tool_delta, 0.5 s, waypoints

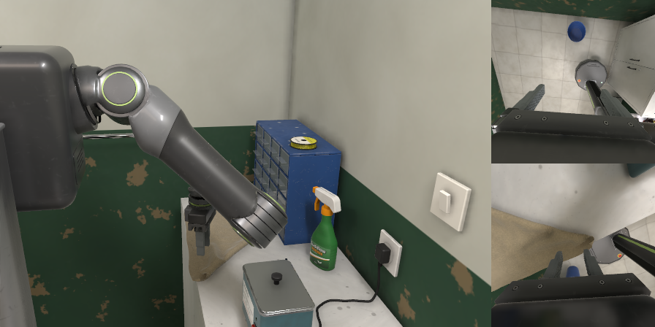R -99 597 992, 2 100 -2, -17 -1 -98, 41. L -819 205 902, 0 100 0, 98 0 22, 110. Camera 1576, 1 34 94, 100 -3 0

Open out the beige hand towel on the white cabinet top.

R487420492501500436497 L500500500500500500500
